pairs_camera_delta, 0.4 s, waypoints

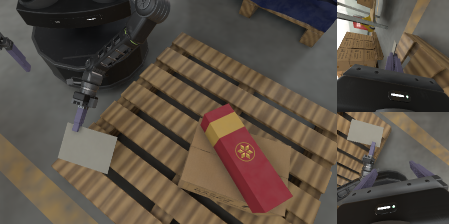R -494 -132 643, -2 44 90, -99 13 -8, 110. L -370 66 853, -30 95 -1, 13 5 99, 1. Camera 1050, 2 -44 -90

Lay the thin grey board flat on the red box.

R: position x=+0 y=+0 z=+0 rotation rx=-0.1 ry=+0.0 rz=+0.0 | L: position x=+117 y=-3 z=-81 rotation rx=-5.4 ry=-4.5 rz=-10.2 grip=-1
